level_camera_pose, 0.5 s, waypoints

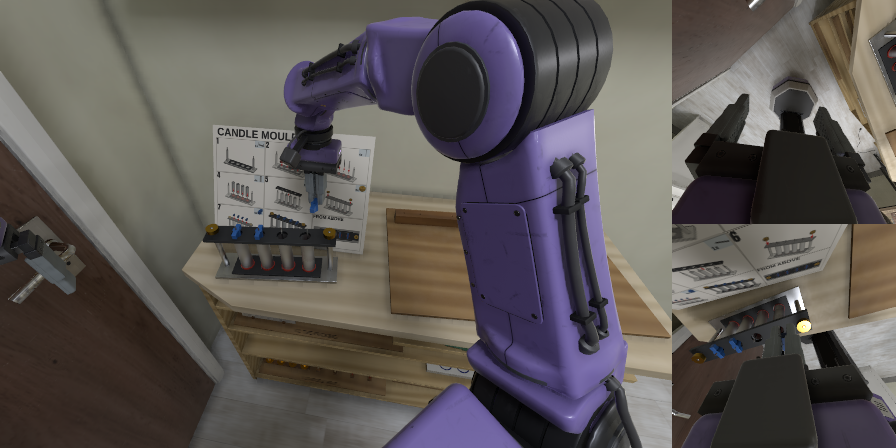R -41 369 478, -1 100 -5, 98 0 -22, 9. L -412 320 195, 0 100 0, 83 0 56, 94. Base. Head -34 43. Camera 1426, 0 69 73, 100 0 0
R490592369499600495598500478009 L397580299500600500583500556094 B500500500 E500500

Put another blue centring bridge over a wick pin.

R470595366499600495600500494000
